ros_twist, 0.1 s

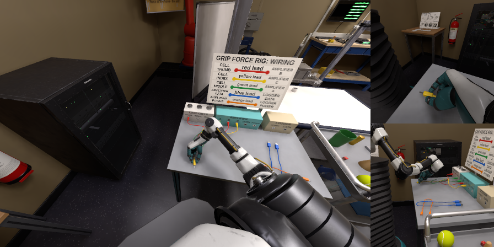R 330 -259 15, -52 30 -80, 51 86 0, 1, tips 16 35 125, 16 59 126, 6 43 74, -10 40 66, -21 39 60. Base. Camera 67 -46 650, 61 -35 -71, -50 -87 0

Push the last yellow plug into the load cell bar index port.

twist: {linear: {x: 0.009, y: -0.003, z: 0.071}, angular: {x: -0.07, y: 0.06, z: -0.17}}
gripper: {position: 0.000}
thumb: {thumb_x: 0.009, thumb_y: 0.072, thumb_z: -0.029}
index: {index_x: 0.011, index_y: -0.062, index_z: -0.028}
middle: {middle_x: 0.011, middle_y: 0.000, middle_z: -0.031}
ring: {ring_x: 0.000, ring_y: 0.000, ring_z: -0.020}
little: {little_x: 0.008, little_y: 0.000, little_z: -0.021}
cmd_vel: {linear: {x: 0.000, y: 0.000}, angular: {z: 0.00}}
